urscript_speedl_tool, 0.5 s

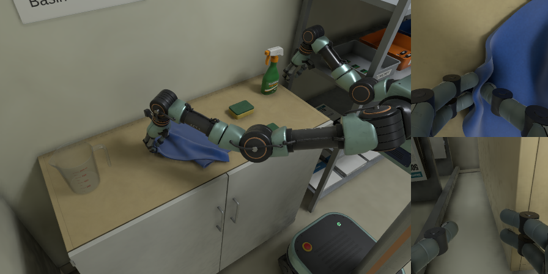R 427 787 1251, -15 98 14, -86 -5 -51, 43, tips 0 -31 145, 12 29 146, -12 29 146. L -182 803 796, -24 96 16, 75 8 65, 4, tips 0 10 146, 12 -9 147, -12 -13 147. Camera 1674, 1 69 72, 100 -1 0

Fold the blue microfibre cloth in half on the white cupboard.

speedl(in_tool([0.000, 0.000, 0.000, 0.00, 0.00, 0.00]), a=5) # right
rq_move(166) # right
set_thumb([0.000, 0.000, 0.000]) # right
set_index([0.000, 0.000, 0.000]) # right
set_middle([0.000, 0.000, 0.000]) # right
speedl(in_tool([0.000, 0.002, 0.000, 0.00, 0.00, 0.00]), a=5) # left
rq_move(255) # left
set_thumb([0.000, -0.028, -0.012]) # left
set_index([0.000, 0.024, -0.009]) # left
set_middle([0.000, 0.021, -0.008]) # left
